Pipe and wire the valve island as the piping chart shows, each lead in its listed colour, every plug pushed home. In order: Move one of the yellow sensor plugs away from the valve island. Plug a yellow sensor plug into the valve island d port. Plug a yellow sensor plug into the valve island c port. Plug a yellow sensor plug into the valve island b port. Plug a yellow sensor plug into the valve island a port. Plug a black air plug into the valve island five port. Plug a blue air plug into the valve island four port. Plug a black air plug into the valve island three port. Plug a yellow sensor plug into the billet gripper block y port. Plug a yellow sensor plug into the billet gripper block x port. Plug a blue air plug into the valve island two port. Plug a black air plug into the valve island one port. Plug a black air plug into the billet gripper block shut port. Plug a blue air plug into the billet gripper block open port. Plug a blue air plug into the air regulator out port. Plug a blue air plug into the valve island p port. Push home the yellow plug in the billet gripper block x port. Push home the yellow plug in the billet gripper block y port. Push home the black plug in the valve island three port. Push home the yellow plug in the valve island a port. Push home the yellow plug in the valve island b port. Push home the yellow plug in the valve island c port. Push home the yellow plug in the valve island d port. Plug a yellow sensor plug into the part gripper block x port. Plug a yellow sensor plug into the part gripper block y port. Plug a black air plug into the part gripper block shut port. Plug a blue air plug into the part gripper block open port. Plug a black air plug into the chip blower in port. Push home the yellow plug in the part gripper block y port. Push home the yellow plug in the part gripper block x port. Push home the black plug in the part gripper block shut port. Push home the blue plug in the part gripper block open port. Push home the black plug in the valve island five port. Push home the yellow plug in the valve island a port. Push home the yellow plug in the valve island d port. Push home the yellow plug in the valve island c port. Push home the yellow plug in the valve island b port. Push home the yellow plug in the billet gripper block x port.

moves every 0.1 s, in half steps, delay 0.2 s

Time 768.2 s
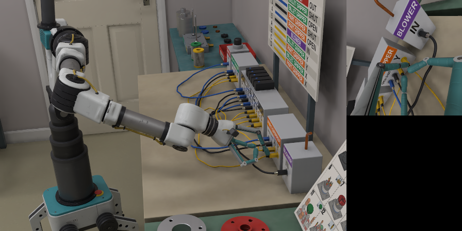C527 R566708580584554503447584495014t500509695i513507646m486508646e416644575

R512494518
R505494528
R499494538
R494494544t500475509
R492494548t500476508
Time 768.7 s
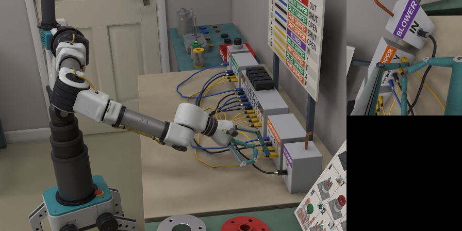C527 R565708580584554502447584496012t500506696i513507646m486508646e415643575

R481494535t500508498
R472486524t500517496
R476488518t500516495
R484496513t500508497
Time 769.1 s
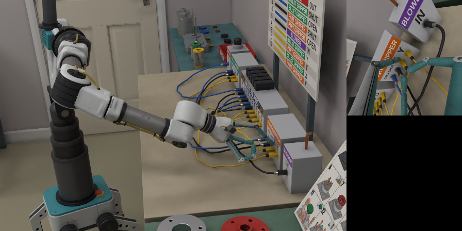C527 R564708587585553503448585495019t500483704i513507646m486508646e415639575

R493506507
R499510504t500501500
R507506504
R512502503
